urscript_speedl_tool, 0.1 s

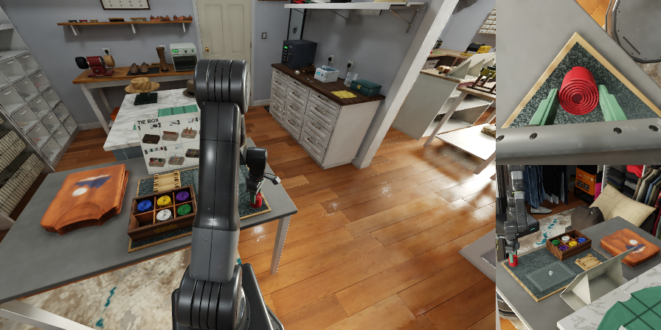R 36 664 565, -1 100 0, -43 0 -90, 55. Base. Camera 728, 0 65 76, 100 0 0

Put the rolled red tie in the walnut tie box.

speedl(in_tool([0.002, 0.001, -0.050, 0.00, 0.00, 0.00]), a=5)
rq_move(151)
set_base([0.000, 0.000, 0.00])
